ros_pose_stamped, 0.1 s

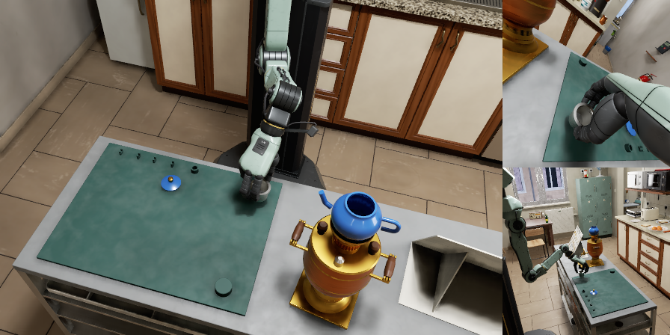R 525 109 78, 0 0 -100, 97 -26 0, 53, tips 20 19 149, 31 90 150, 8 91 150, -13 51 67. Base. Camera 1274 298 1093, -61 -18 -77, -33 94 4
pose: {position: {x: 0.5247, y: 0.1091, z: 0.0778}, orientation: {x: 0.794, y: 0.608, z: 0.002, w: 0.001}}
gripper: {position: 0.0525}
thumb: {thumb_x: 0.0195, thumb_y: 0.0188, thumb_z: 0.1486}
index: {index_x: 0.0307, index_y: 0.0904, index_z: 0.1496}
middle: {middle_x: 0.0081, middle_y: 0.0905, middle_z: 0.1498}
ring: {ring_x: -0.0134, ring_y: 0.0513, ring_z: 0.0671}
base: {forward: 0.0000, left: 0.0000, turn_left: 0.000}

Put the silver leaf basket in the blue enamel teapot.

pose: {position: {x: 0.5256, y: 0.1092, z: 0.0861}, orientation: {x: 0.794, y: 0.608, z: 0.002, w: 0.001}}
gripper: {position: 0.0378}
thumb: {thumb_x: 0.0198, thumb_y: 0.0293, thumb_z: 0.1475}
index: {index_x: 0.0300, index_y: 0.0849, index_z: 0.1488}
middle: {middle_x: 0.0081, middle_y: 0.0850, middle_z: 0.1487}
ring: {ring_x: -0.0134, ring_y: 0.0505, ring_z: 0.0676}
